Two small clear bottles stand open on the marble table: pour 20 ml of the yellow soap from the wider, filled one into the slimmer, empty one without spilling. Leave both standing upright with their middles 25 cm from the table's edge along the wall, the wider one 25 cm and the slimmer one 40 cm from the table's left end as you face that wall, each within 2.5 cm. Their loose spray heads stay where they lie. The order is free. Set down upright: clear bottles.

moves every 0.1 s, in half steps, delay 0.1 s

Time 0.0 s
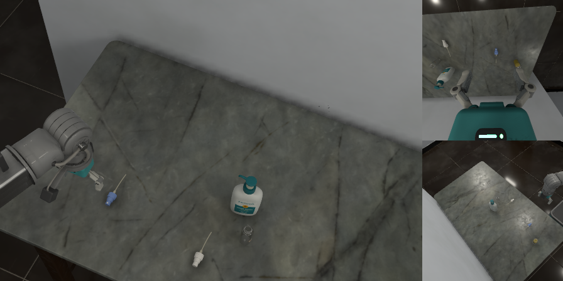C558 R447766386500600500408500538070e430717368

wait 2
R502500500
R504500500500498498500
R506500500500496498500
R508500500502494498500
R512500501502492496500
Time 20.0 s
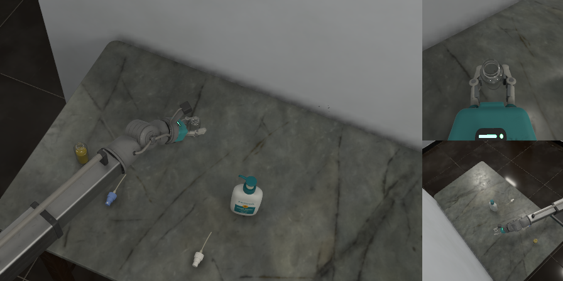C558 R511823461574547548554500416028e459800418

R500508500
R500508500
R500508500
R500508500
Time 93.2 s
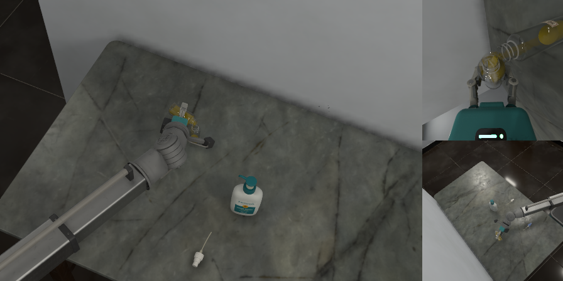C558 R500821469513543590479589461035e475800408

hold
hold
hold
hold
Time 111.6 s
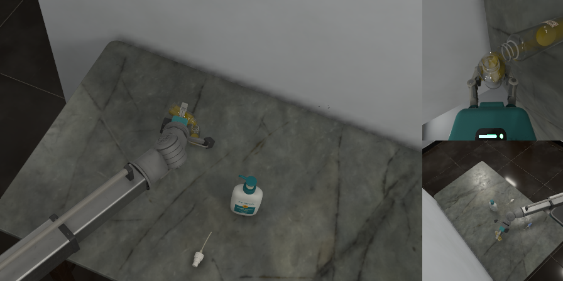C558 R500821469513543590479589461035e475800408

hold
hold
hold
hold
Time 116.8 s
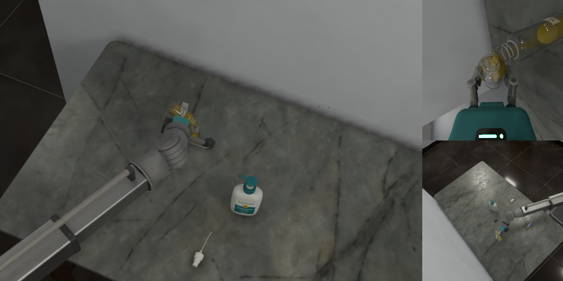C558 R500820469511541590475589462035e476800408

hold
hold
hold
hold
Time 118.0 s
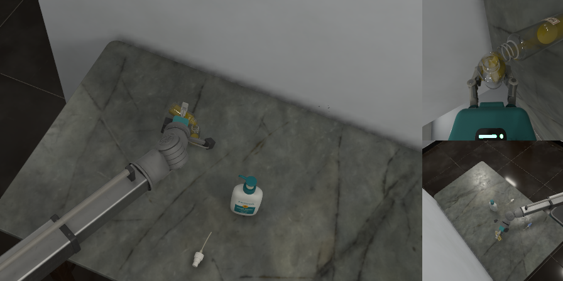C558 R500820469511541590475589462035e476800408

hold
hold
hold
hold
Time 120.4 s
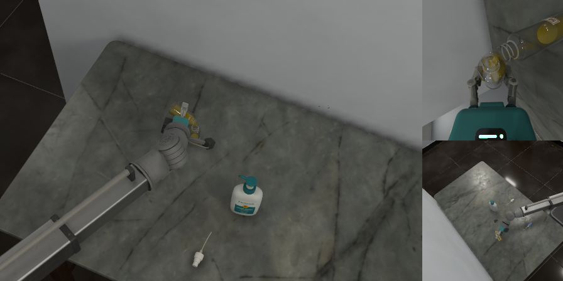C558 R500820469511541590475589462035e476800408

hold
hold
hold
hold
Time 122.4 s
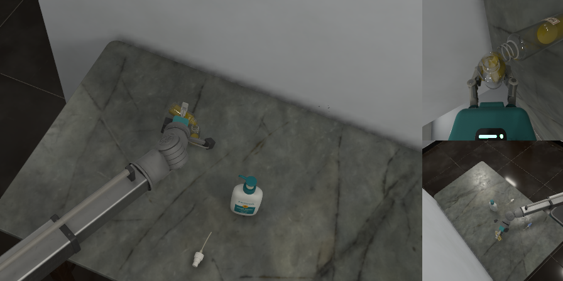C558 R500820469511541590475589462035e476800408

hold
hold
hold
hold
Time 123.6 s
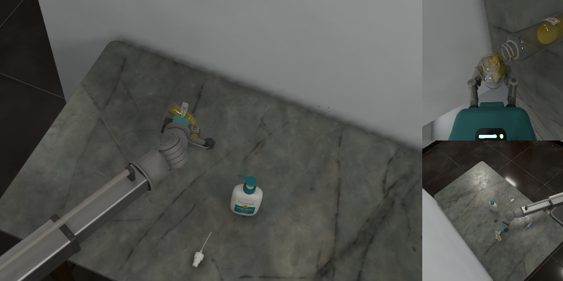C558 R500820469511541590475589462035e476800408

hold
hold
hold
hold
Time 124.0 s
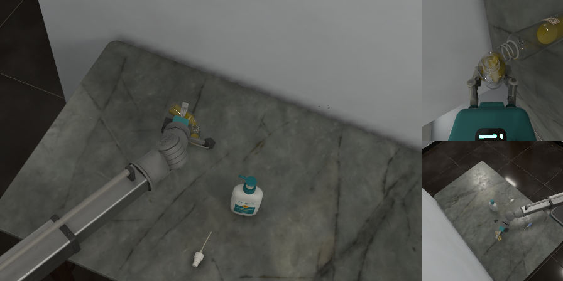C558 R500820469511541590475589462035e476800408

hold
hold
hold
hold
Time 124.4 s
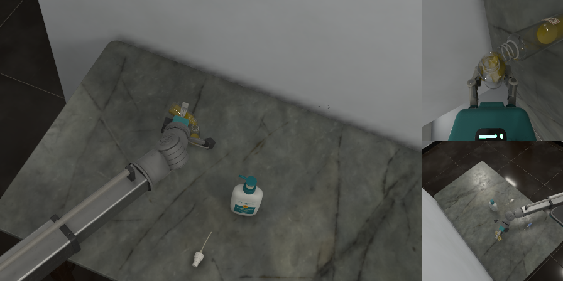C558 R500820469511541590475589462035e476800408

hold
hold
hold
hold
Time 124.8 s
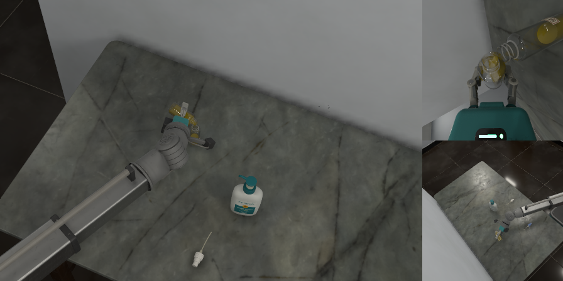C558 R500820469511541590475589462035e476800408

hold
hold
hold
hold
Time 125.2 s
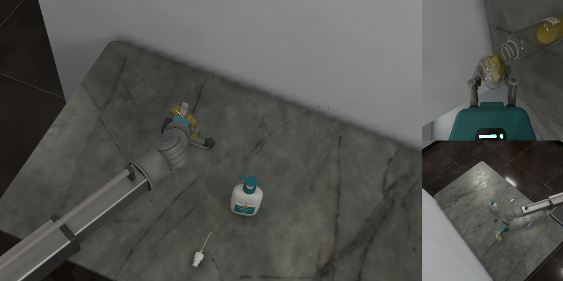C558 R500820469511541590475589462035e476800408

hold
hold
hold
hold
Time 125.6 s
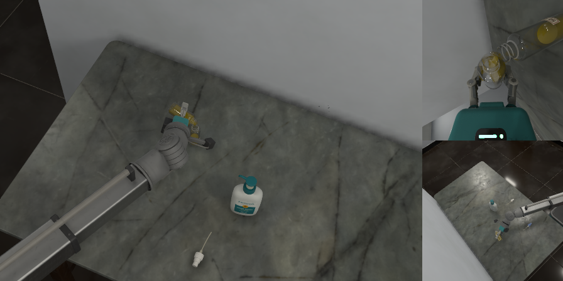C558 R500820469511541590475589462035e476800408

hold
hold
hold
hold
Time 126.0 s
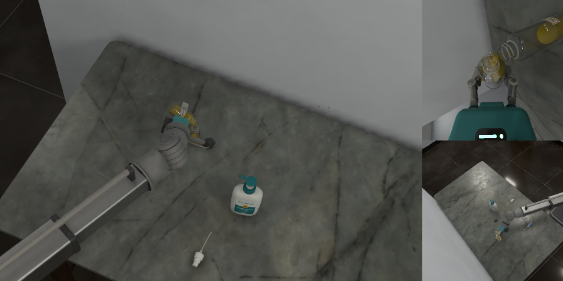C558 R500820469511541590475589462035e476800408

hold
hold
hold
hold
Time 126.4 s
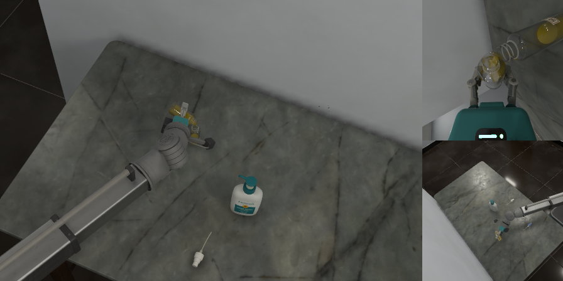C558 R500820469511541590475589462035e476800408

hold
hold
hold
hold
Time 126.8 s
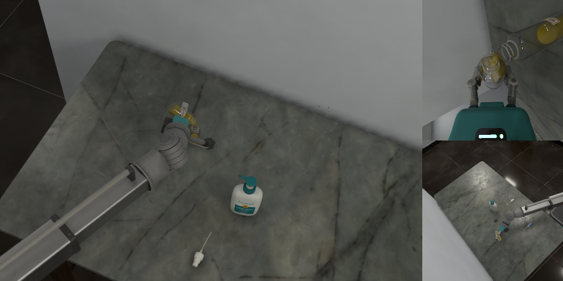C558 R500820469511541590475589462035e476800408

hold
hold
hold
hold
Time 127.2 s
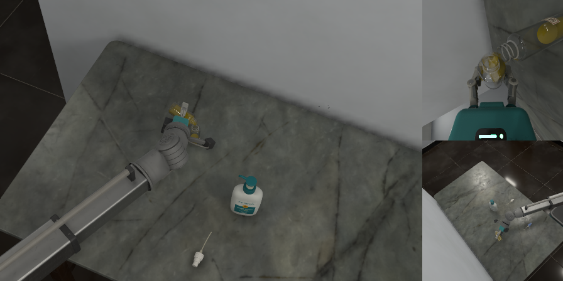C558 R500820469511541590475589462035e476800408

hold
hold
hold
hold
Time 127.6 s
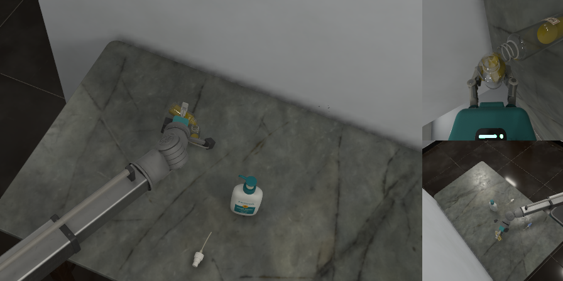C558 R500820469511541590475589462035e476800408

hold
hold
hold
hold
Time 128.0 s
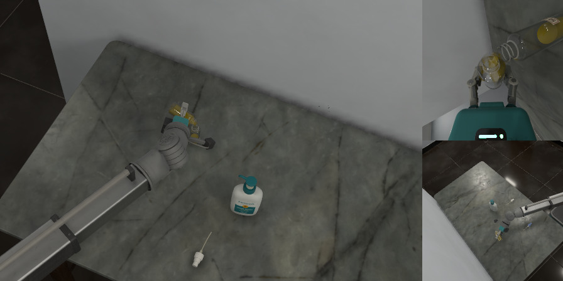C558 R500820469511541590475589462035e476800408

hold
hold
R498498500500500502500
hold
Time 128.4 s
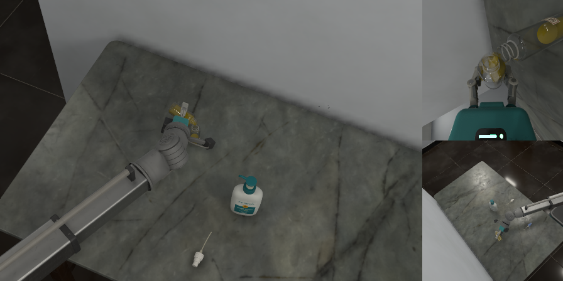C558 R500820469511541590475589462035e476800408

R498498500500500502500
R500498500500500502500
R500498500500500502500
R500498498500500502500
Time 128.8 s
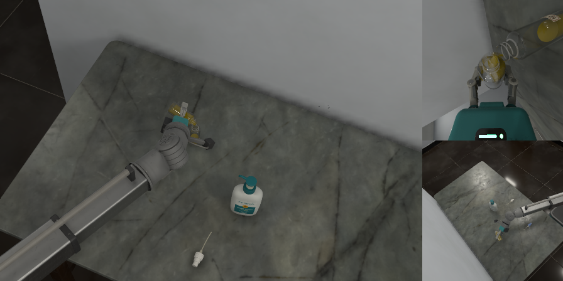C558 R500820469511541591473589463035e476800408

hold
hold
hold
hold
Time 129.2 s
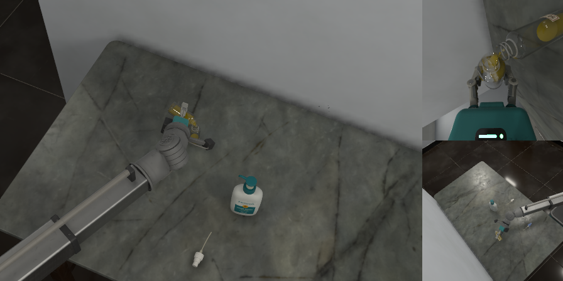C558 R499820469510541591472589463035e476800407

hold
hold
hold
hold
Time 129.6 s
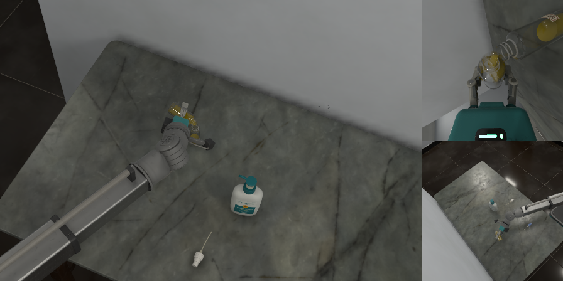C558 R499820469510541591472589463035e476800407

hold
hold
hold
hold
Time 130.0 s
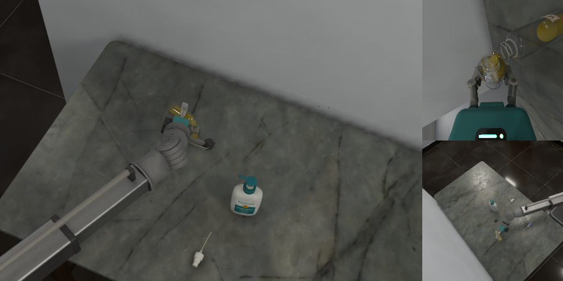C558 R499820469510541591472589463035e476800407

hold
hold
hold
hold
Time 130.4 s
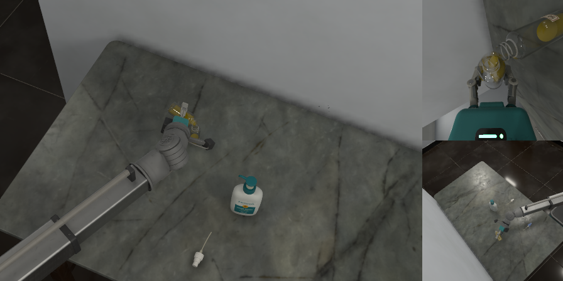C558 R499820469510541591472589463035e476800407

hold
hold
hold
hold
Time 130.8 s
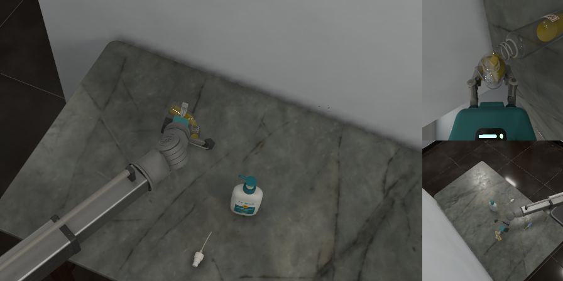C558 R499820469510541591472589463035e476800407

hold
hold
hold
hold
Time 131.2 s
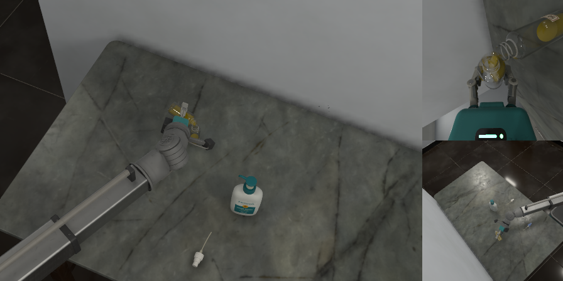C558 R499820469510541591472589463035e476800407

hold
hold
hold
hold
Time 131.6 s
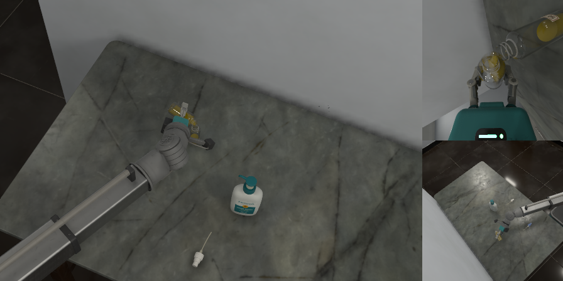C558 R499820469510541591472589463035e476800407

hold
hold
hold
hold
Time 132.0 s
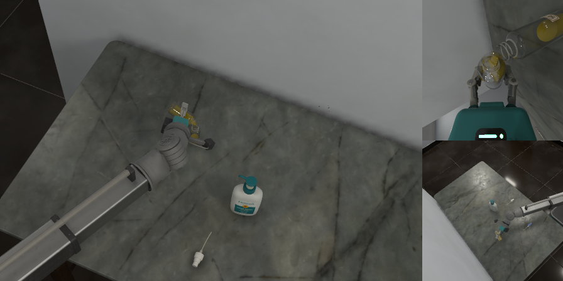C558 R499820469510541591472589463035e476800407

hold
hold
hold
hold
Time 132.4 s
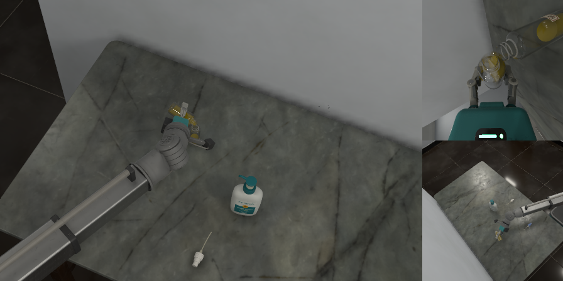C558 R499820469510541591472589463035e476800407

hold
hold
hold
hold
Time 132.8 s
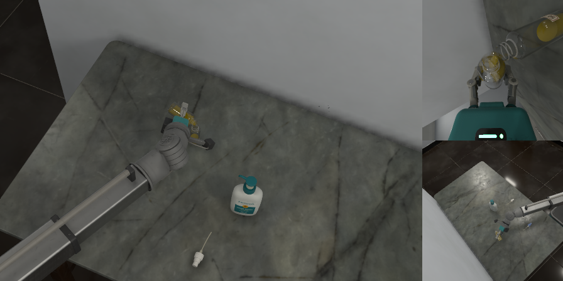C558 R499820469510541591472589463035e476800407

hold
hold
hold
hold
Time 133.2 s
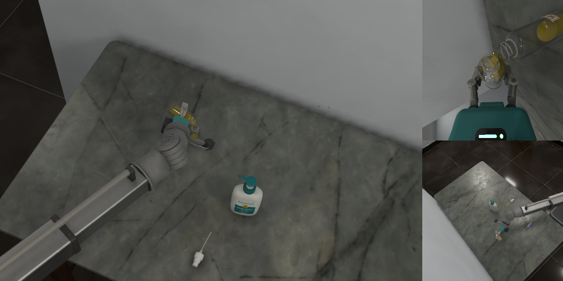C558 R499820469510541591472589463035e476800407

hold
hold
hold
hold
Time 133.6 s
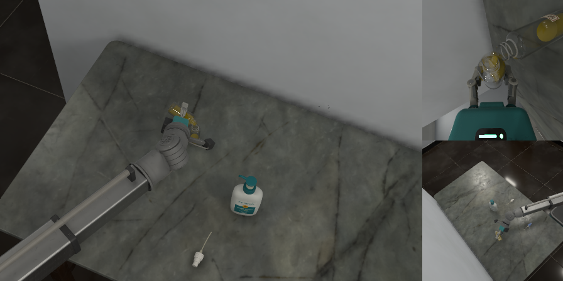C558 R499820469510541591472589463035e476800407

hold
hold
hold
hold
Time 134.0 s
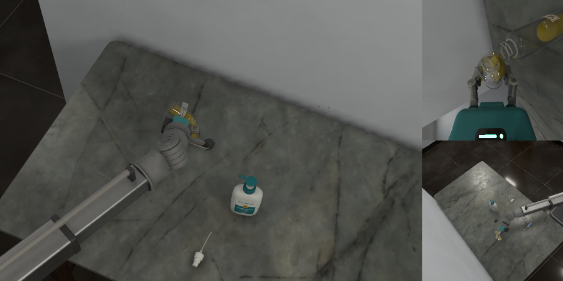C558 R499820469510541591472589463035e476800407

hold
hold
hold
hold
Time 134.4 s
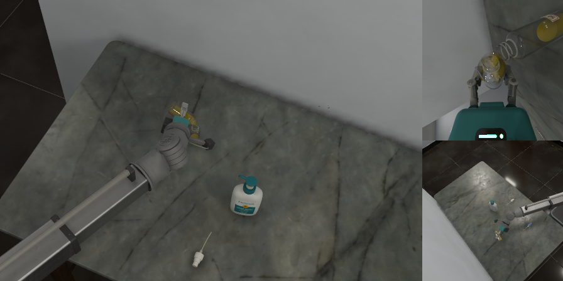C558 R499820469510541591472589463035e476800407

hold
hold
hold
hold
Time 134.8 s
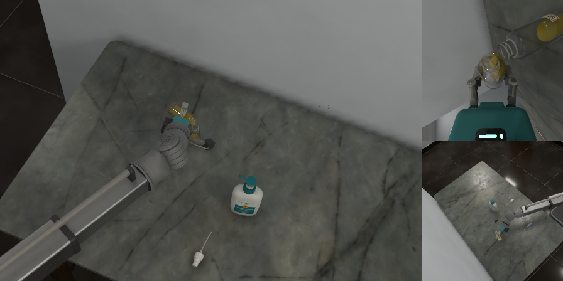C558 R499820469510541591472589463035e476800407

hold
hold
hold
hold
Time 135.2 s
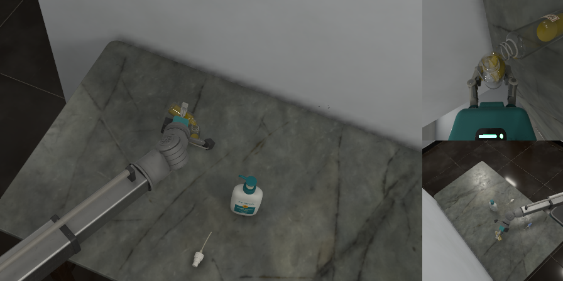C558 R499820469510541591472589463035e476800407

hold
hold
hold
R500498500500500502500
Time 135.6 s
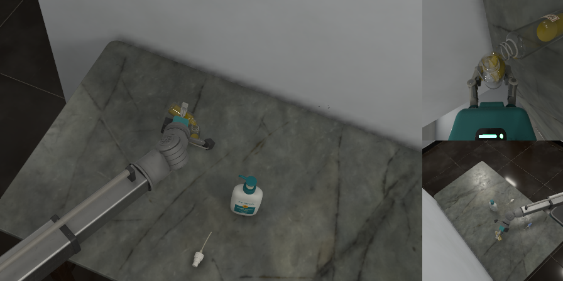C558 R499820469510541591472589463035e476800407

hold
R500498500502500502500
hold
R500498500500500502500
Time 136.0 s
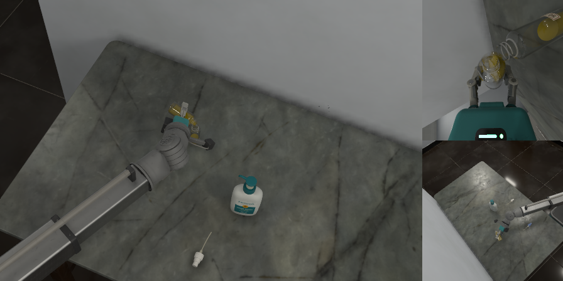C558 R499820469510541591471589464035e477800407

hold
hold
hold
hold
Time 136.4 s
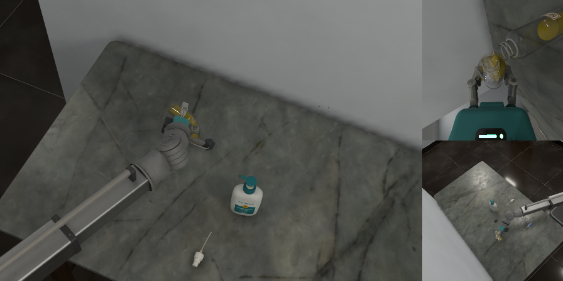C558 R500820469510540591471588464035e477800407

hold
hold
hold
hold
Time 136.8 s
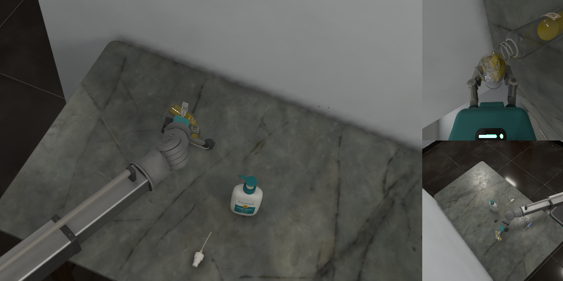C558 R500820469510540591471588464035e477800407

hold
hold
hold
hold
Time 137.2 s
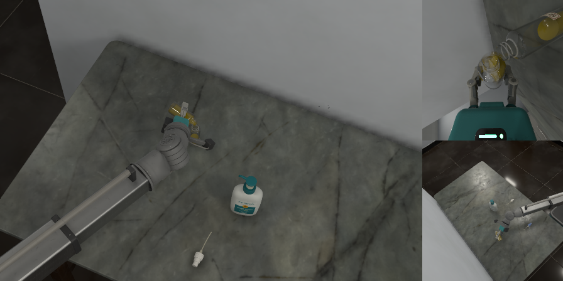C558 R500820469510540591471588464035e477800407

hold
hold
hold
hold
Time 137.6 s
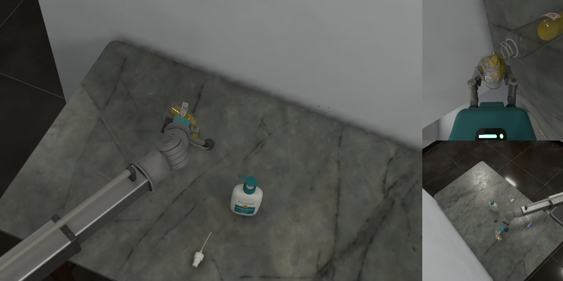C558 R500820469510540591471588464035e477800407

hold
hold
hold
hold
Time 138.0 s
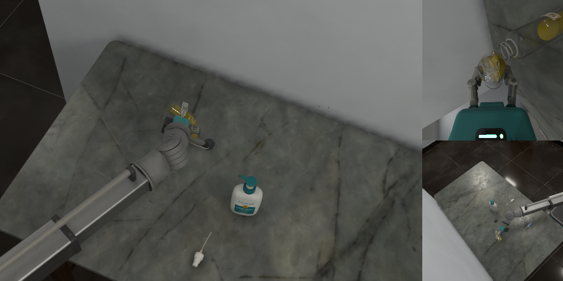C558 R499820469510540591471588464035e477800407

hold
hold
hold
hold
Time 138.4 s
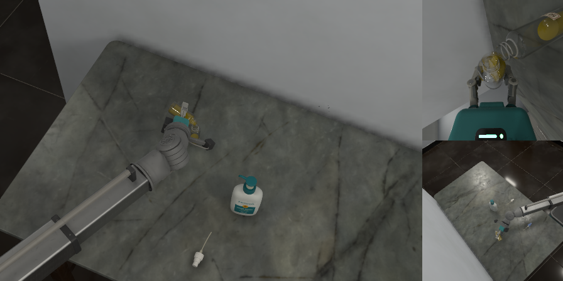C558 R499820469510540591471588464035e477800407

hold
hold
hold
hold
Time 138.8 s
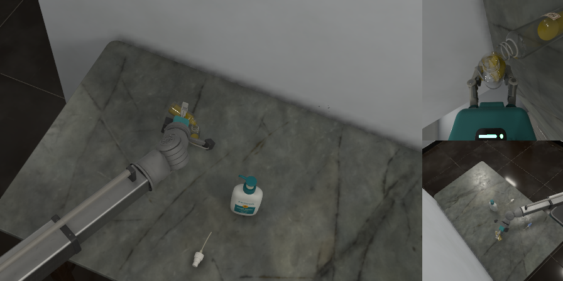C558 R499820469510540591471588464035e477800407

hold
hold
hold
hold
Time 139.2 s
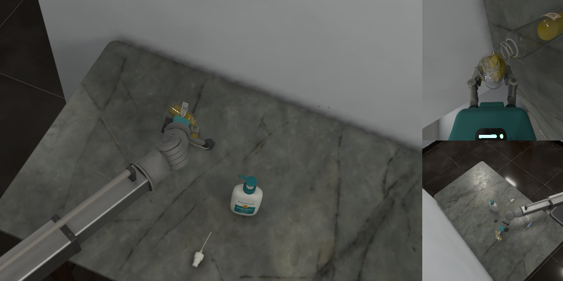C558 R499820469510540591471588464035e477800407

hold
hold
hold
hold
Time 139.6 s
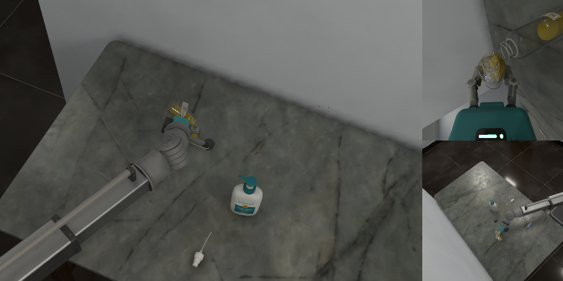C558 R500820469510540591471588464035e477800407

hold
hold
hold
hold
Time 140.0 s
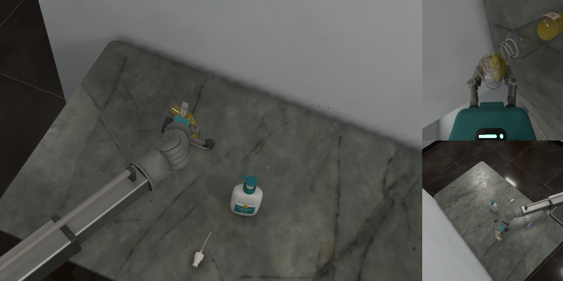C558 R500820469510540591471588464035e477800407

hold
hold
hold
hold
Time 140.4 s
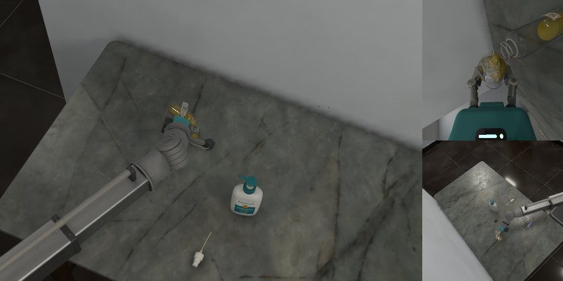C558 R500820469510540591471588464035e477800407

hold
hold
hold
hold
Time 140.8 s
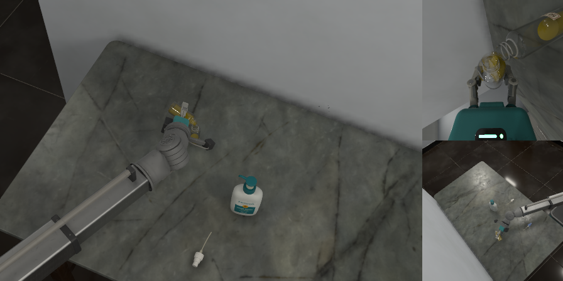C558 R500820469510540591471588464035e477800407

hold
hold
R500498500500500502500
hold
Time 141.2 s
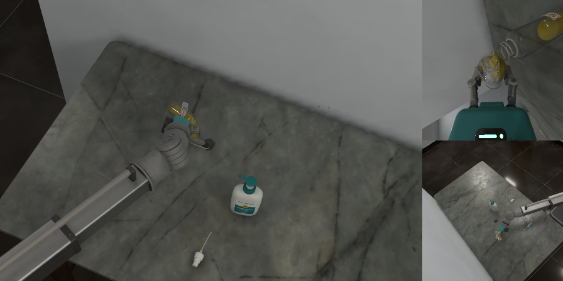C558 R499820469509540591470588464035e477800407

R500498500502500502500
hold
R500498498500500502500
hold
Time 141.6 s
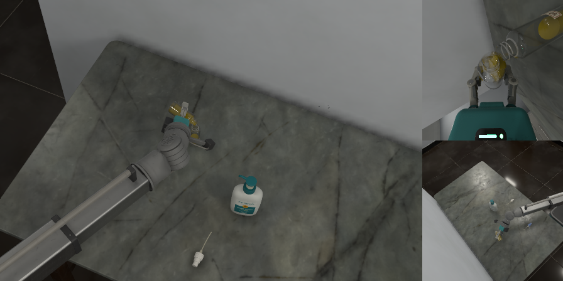C558 R500820469509540591469588464035e477800407

R500498500
hold
hold
R500498500500500500500
